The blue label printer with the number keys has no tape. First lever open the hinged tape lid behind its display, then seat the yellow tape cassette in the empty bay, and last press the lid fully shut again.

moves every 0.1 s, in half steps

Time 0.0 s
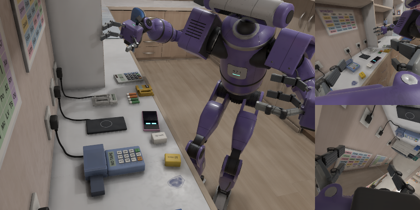C532 R461588516451510413584532456128e554610617 L582580399418507557557497582128e671635411

hold
E502490
E506469
E510447
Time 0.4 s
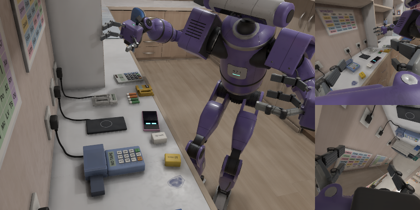C532 R461588516451510413584532456128e554610617 L582580399418507557557497582128e671635411

E511439
E508454
hold
hold
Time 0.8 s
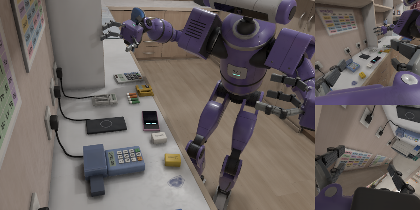C532 R461588516451510413584532456128e554610617 L582580399418507557557497582128e671635411

hold
hold
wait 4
R497500497502500504500
R493502496503500508500
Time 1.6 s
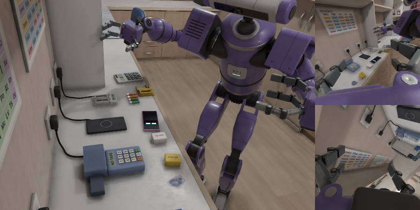C532 R460588515451510413584533456128e554610617 L582580399418507557557497582128e671635411

R489504495505502513500
R486502492506502517500
R481502488508502521500
R478504485511504524500
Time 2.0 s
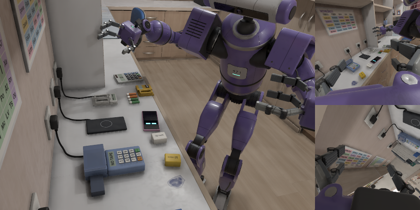C532 R457588513449507414578546457128e551613616 L582580399418507557557497582128e671635411

R475502482511504529500
R475500480514504535500
R474498475515504539500
R475496471517504543500
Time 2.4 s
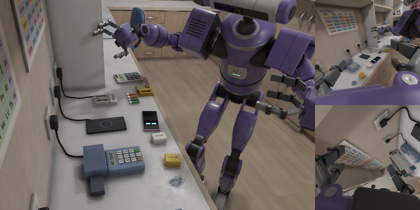C532 R452588509445502416561569461128e544616614 L582580399418507557557497582128e671635411

R476492467517504549500
R478486462519506553500
R480482457519506556500
R487478452519506562500
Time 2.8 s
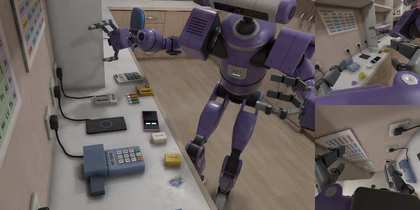C532 R447586501444492418532590469128e535621609 L582580399418507557557497582128e671635411

R494474448519506567500
R502468442521508572500
R511464436521508574500
R522460433519508579500
